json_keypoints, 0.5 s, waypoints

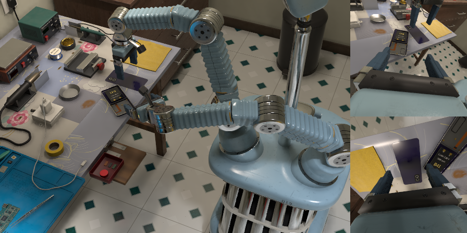R 68 -620 762, 0 0 -100, 100 0 0, 90. L 227 -472 776, -52 -74 -42, -82 57 0, 94. Camera 1292 253 1998, -61 -34 -71, -45 89 -4
{"right": {"points": [67.6, -619.9, 882.0, 12.4, -620.4, 762.0, 122.7, -620.3, 762.0]}, "left": {"points": [289.2, -382.2, 827.2, 180.4, -439.1, 776.5, 274.2, -503.9, 776.2]}}

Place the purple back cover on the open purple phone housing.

{"right": {"points": [68.7, -603.4, 851.6, 12.0, -603.7, 731.7, 125.2, -603.7, 731.6]}, "left": {"points": [289.2, -382.2, 827.3, 180.4, -439.1, 776.5, 274.2, -503.9, 776.2]}}
